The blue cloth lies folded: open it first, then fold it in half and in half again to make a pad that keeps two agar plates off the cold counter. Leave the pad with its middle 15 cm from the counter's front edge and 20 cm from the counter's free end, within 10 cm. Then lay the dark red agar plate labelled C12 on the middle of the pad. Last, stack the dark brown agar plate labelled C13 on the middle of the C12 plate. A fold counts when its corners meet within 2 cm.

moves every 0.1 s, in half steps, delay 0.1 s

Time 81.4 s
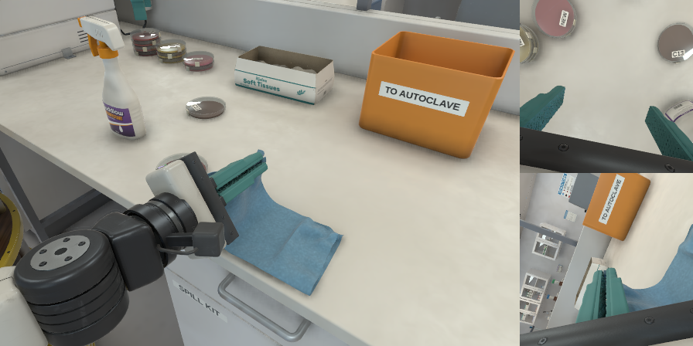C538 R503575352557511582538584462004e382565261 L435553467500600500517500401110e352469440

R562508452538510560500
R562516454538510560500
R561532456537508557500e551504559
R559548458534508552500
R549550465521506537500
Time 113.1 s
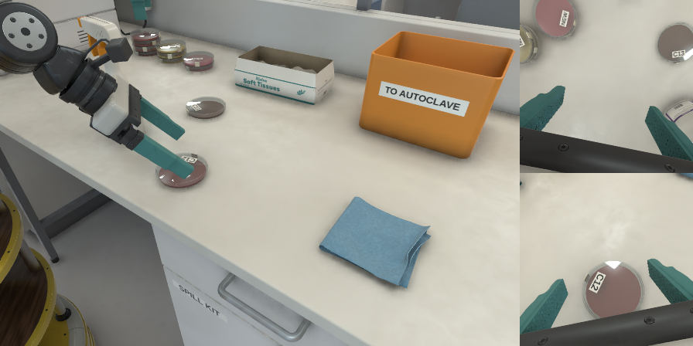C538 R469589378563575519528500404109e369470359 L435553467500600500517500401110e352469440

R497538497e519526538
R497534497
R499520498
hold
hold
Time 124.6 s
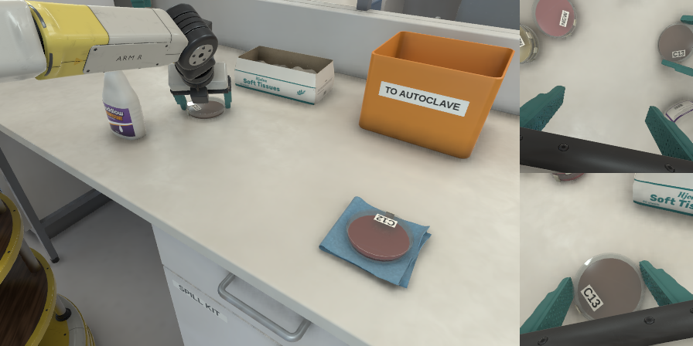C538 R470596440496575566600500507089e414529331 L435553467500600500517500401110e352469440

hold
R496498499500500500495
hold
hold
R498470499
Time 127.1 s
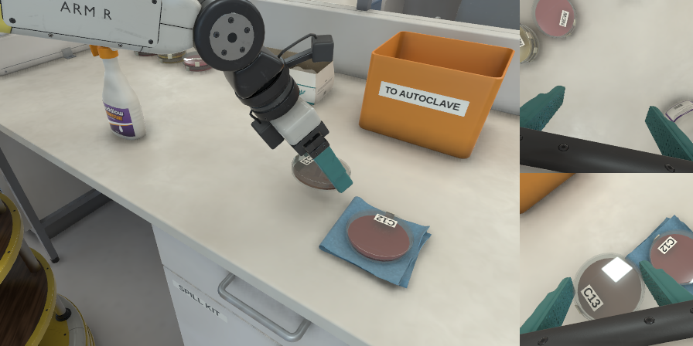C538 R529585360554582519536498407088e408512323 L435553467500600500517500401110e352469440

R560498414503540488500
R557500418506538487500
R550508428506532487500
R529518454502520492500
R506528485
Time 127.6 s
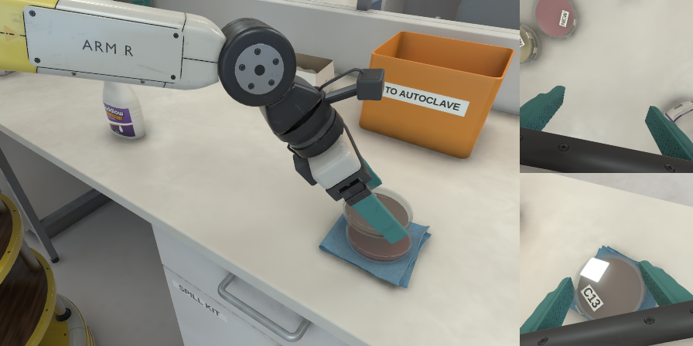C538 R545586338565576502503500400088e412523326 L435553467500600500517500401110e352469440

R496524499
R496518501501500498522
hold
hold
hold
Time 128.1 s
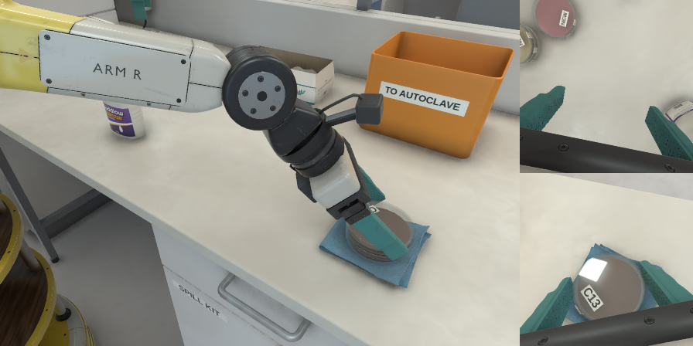C538 R545591338566575501501500400098e413526327 L435553467500600500517500401110e352469440

hold
R496498499
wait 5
R493498502
hold
hold
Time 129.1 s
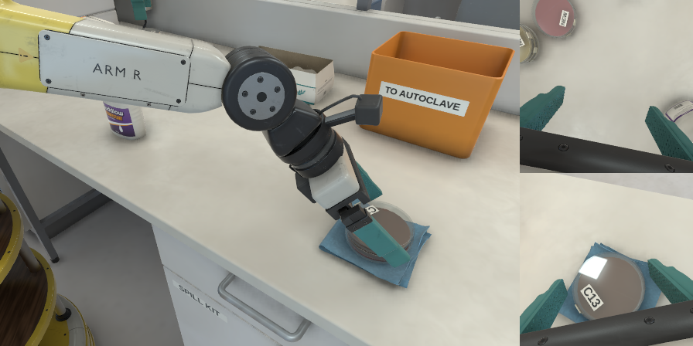C538 R545592338566575501501500400110e413526327 L435553467500600500517500401110e352469440

hold
R490468499
R482434499
R463416499e474430481
R440418499
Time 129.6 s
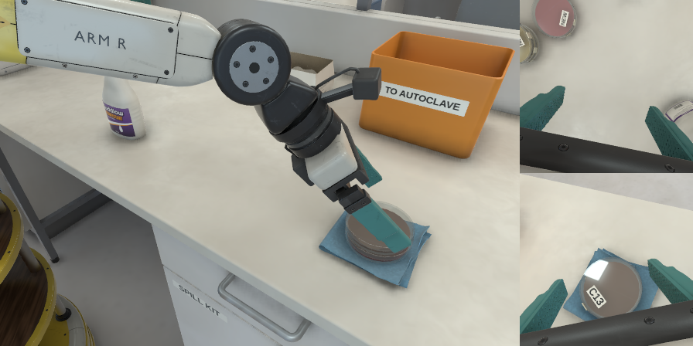C538 R544585338566575501501500400110e411520326 L435553467500600500517500401110e352469440

R422420498
R413430500
R419442499
R432452499
R459472497
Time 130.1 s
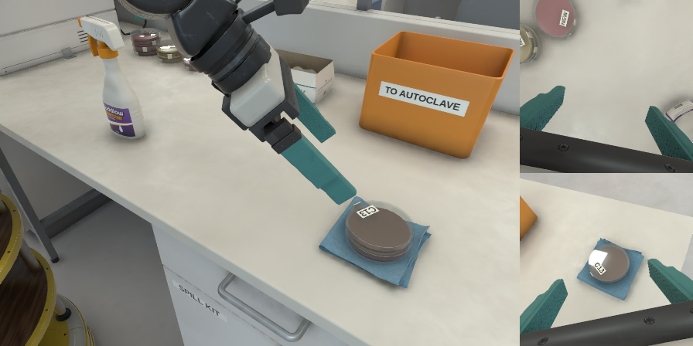C538 R523564338567575501501500400110e395491320 L435553467500600500517500401110e352469440

hold
hold
hold
hold
hold
hold
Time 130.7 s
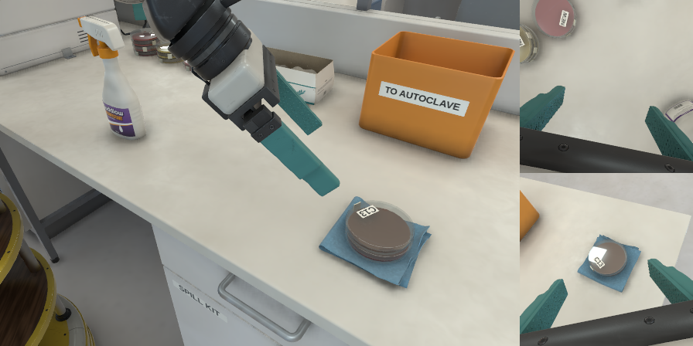C538 R520562337566575501501500400110e391486319 L435553467500600500517500401110e352469440

R499496502
hold
hold
hold
hold
hold
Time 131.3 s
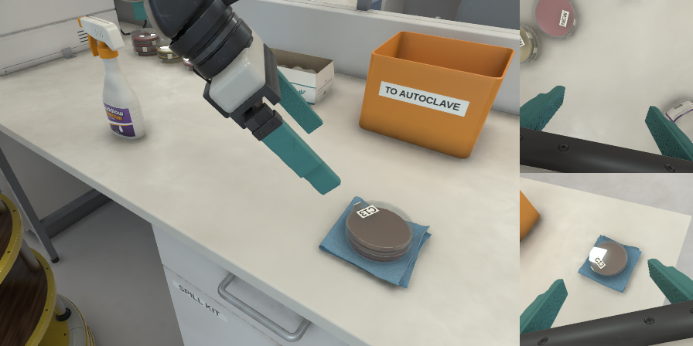C538 R520561338566575501501500400110e391486319 L435553467500600500517500401110e352469440

hold
hold
hold
hold
hold
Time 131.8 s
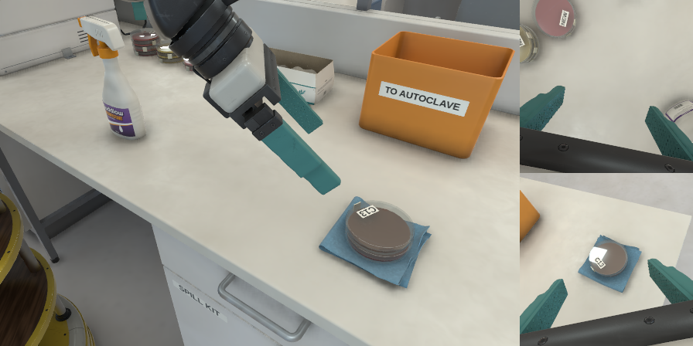C538 R520561338566575501501500400110e391486319 L435553467500600500517500401110e352469440

done
